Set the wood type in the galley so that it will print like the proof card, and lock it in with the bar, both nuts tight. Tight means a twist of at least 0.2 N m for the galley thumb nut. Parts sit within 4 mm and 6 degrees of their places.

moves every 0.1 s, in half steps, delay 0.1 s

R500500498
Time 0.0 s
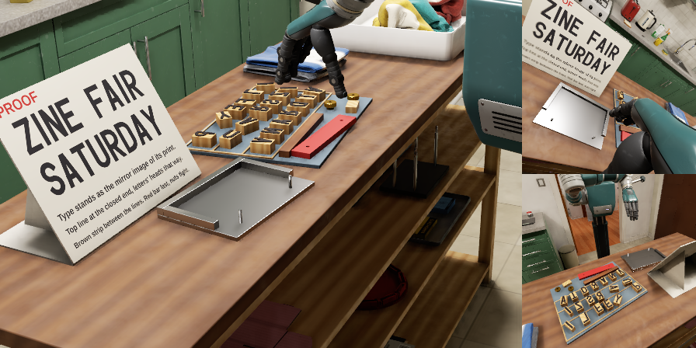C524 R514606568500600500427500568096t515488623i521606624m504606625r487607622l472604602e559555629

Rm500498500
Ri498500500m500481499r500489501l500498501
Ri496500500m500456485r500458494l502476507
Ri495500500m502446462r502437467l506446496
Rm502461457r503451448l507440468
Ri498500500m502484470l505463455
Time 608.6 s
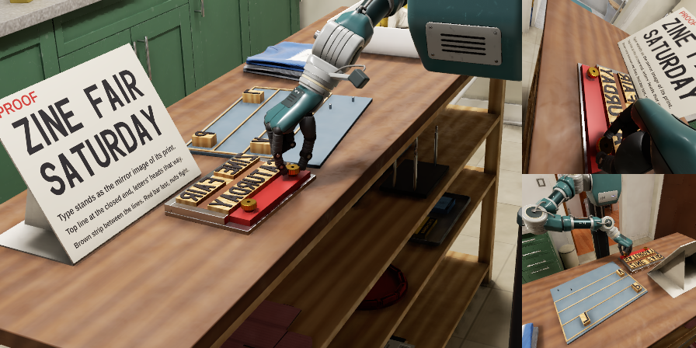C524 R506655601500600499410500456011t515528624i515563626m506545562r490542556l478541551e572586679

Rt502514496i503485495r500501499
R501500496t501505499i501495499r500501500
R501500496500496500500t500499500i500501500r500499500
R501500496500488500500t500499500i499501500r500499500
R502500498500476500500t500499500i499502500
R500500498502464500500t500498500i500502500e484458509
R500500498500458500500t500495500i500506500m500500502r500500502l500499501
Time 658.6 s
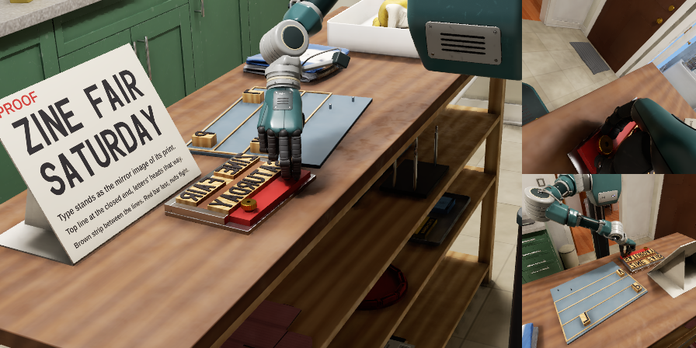C524 R506656601500600500492500400030t515524624i523569625m506569625r490540566l479539560e555570677

Rt500511500i500490500m500489500
Rt500505499i500499500m500498499
Rt501515495i499495498m500496497r500500498l500500498
Rt503529488i498489495m500490494r500500497l501500497
Rt504535484i498484494m499485493r500500497
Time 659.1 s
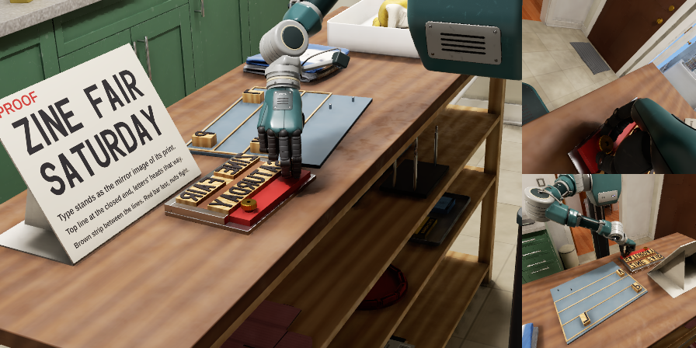C524 R506656601500600500492500400019t515530623i523564625m506563624r490540564l479539558e555570677

Rr500500497l501501497
Rt505534485i498482494m499485494r500500497
Rr500500497l500500498
Rt505534484r500500497l500500498
Rt505535484l500500498
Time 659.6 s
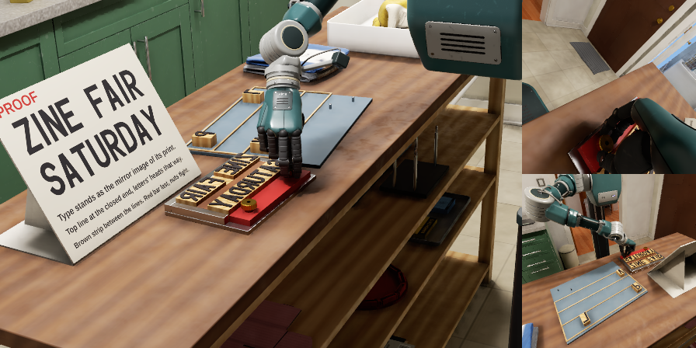C524 R506656601500600500492500400016t514531624i524563625m505561624r490540560l479540554e555570677

R503498495500504500500
R503500497500516500500r500501498l500501498e503488503
R503500497500528500500
R503500495500522500500
R501500494500510500500t507535484i496483493r499501499l500501499
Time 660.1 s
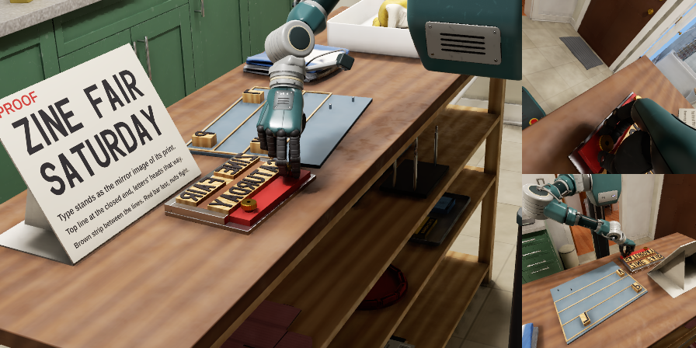C524 R506656601500600500478500402016t512531623i524563625m505561624r490541557l479541552e555568678

hold
hold
R503500497502516500500t508535484i498482493r500502499
R503500497500528500500e513492507
R503500495500524500500
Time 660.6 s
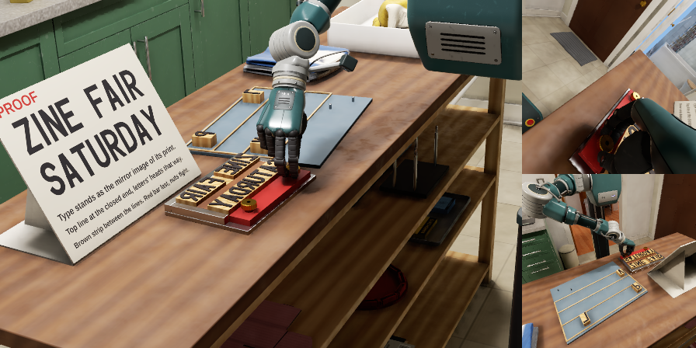C524 R506656601500600500469500405016t513531624i524563625m505561624r490543556l478542551e556566678

hold
R503500495
hold
hold
R503500495500516500500
R503500495500530500500
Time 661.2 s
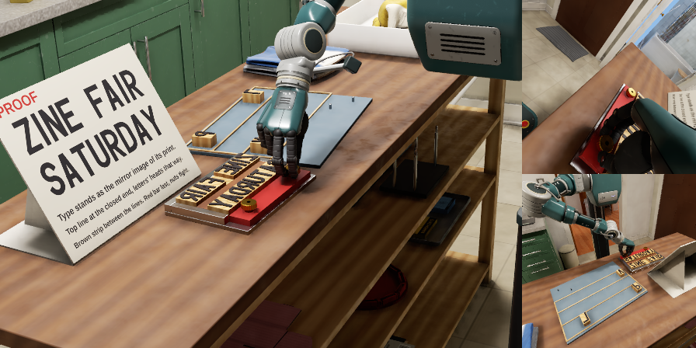C524 R506656601500600500464500407016t513531623i524563625m505561624r490543556l478542551e557566678

R503500495500524500500
R503500495t509535483m501488494
R503500495500502500500
hold
hold
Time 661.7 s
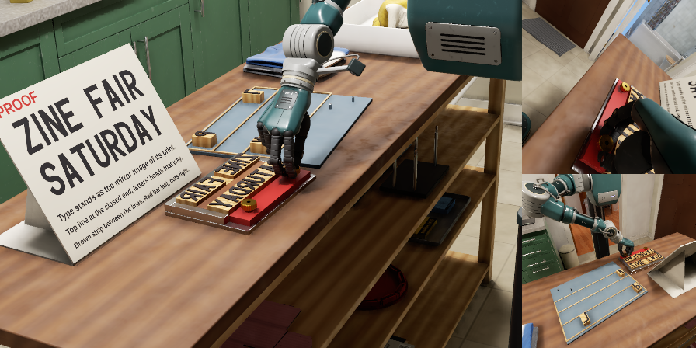C524 R506656602500600500452500412016t513531623i524563625m506561624r490543556l478542551e558566679

Ri496481492
R506500493500508498500
R506500493500522498500
R505500495500528500500t510535483
hold
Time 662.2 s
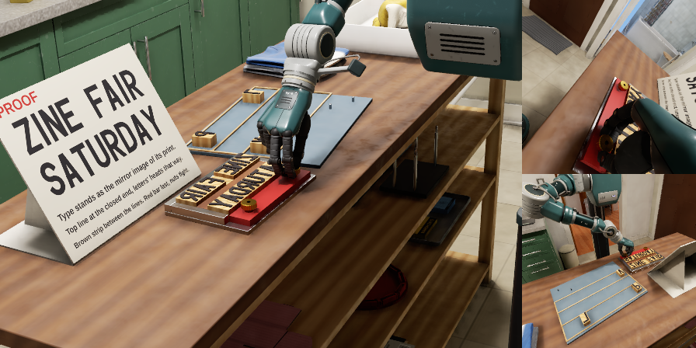C524 R506656602500600500444500417016t513531623i524563625m506561624r490543556l478542551e561570680

hold
R504500493
hold
R504500493500502500500
R506500493500516500500
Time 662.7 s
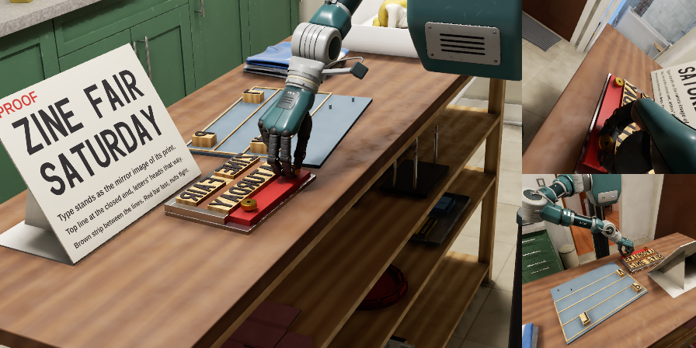C524 R506656602500600500440500420016t514531623i524563625m506562624r490543556l478542551e562571680

R506498493500528500500
R505498495500524500500
hold
hold
Rt511535484
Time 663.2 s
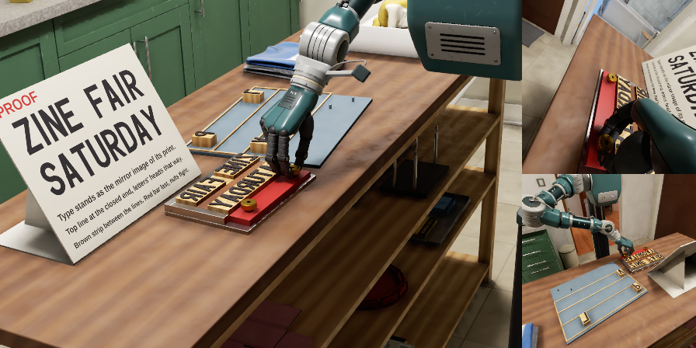C524 R506656602500600500430500429016t514531623i524563625m506562624r490543556l478542551e567576681

hold
Rt506519494i498490497m499493498
Rt499500500i500499500m500499500
Rt499499500i500501500m500501500
R503500495i500502500m501501500
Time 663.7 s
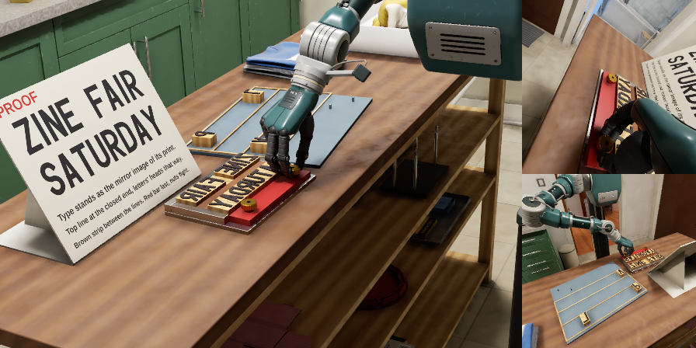C524 R506656601500600500429499429020t513529624i524564625m506563625r490543556l478542551e567576681

Rt501499499m500502499
Rt501498500i500503500m500502500
Rt501497500i500504500m500504500
Ri500502500m501503500
R500500498500498498500i500499500
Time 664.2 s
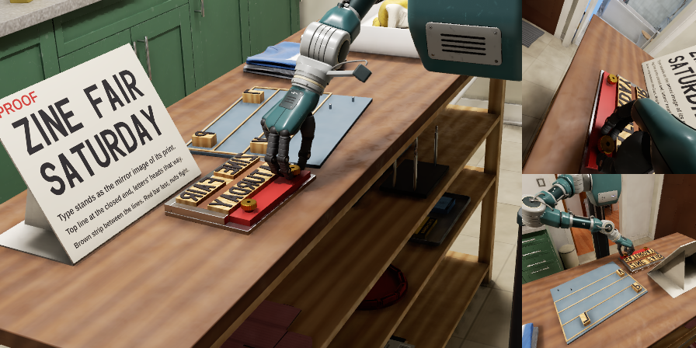C524 R506656601500600500429500429028t514526624i524569625m506568624r490543556l478542551e567577681

R500500498500492500500t500498500i500499500r500498504l500499504
R500498498500484500500t501499500i500501500m499500500l500499503
R500498498500474500500t501499501m499501501r500498507l501498506
R500498498500468500500r500500504l500499503e459444493
R500500500500466500500r500500504l500500503e459446491
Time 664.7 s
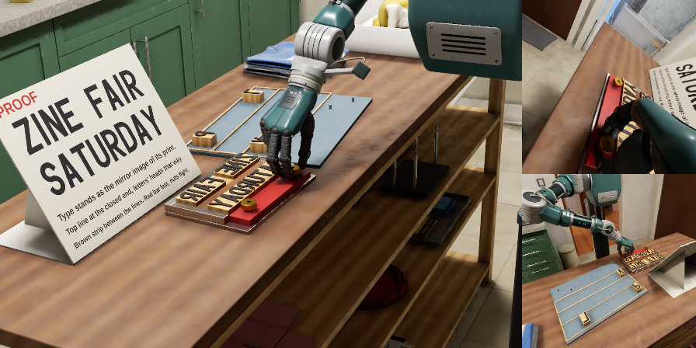C524 R507656601500600499442500419030t515524624i524569625m506569625r490541562l479539557e562569680

R500500498502466500500l500500502e469464491
R500500498502466500500r500500502e479486491
R501500496500466500500r500500502
R499500496500464500500l501500501
R499500496500464500500r500499501
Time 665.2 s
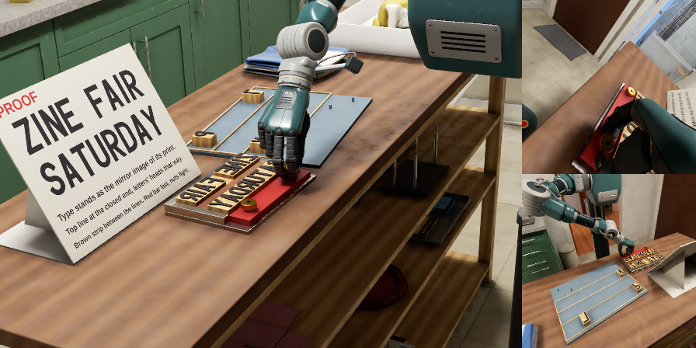C524 R506656602500600500468500405030t515524625i524569625m506570625r490541566l479539559e556565678

R499500496500464500500
R501500496500470500500
R501498496500478500500
R503500497500486500500
hold
